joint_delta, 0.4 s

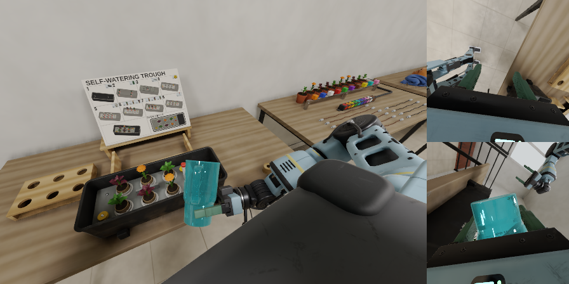R joints 87 63 -125 121 -126 -37 43, 337 -117 961, 31 95 2, -65 20 73, 85. L joints 115 79 -91 133 -83 95 -37, 326 342 1063, 0 0 -100, 100 -2 0, 69. Torso joints 484. Base. Head -32 41. Camera 128 -44 1415, 64 -39 -66, -52 -85 0

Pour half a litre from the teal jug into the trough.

R505511507505489528459490 L500500500500500500500500
